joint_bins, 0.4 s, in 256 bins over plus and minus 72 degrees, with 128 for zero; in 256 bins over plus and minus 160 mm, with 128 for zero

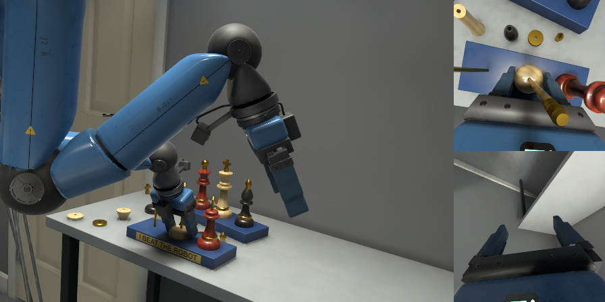R joints 26 -10 144 0 -107 4, 375 -358 281, 41 -20 -89, 49 87 3, 94. L joints -31 -3 92 -23 -74 -122, 467 86 49, 43 19 -88, 41 -91 0, 58. Torso joints 784. Base. Camera -95 -835 467, 58 79 -19, 81 -57 10

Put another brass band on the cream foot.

128 128 128 128 128 128 255 128 128 128 128 128 128 192 128 128 128 128
